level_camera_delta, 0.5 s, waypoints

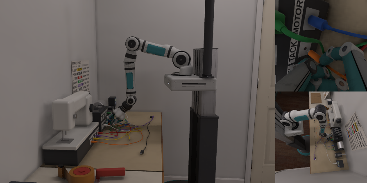R -209 528 1773, -65 76 9, 52 53 -67, 23, tips 0 24 113, 9 -3 133, -16 -18 81, -4 9 132, -27 -9 147. Base. Camera 561, 0 15 99, 100 0 0

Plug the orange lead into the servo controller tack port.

R487498501500500500486t500504494i493504494m504502512r505494495l500500500 B500500500
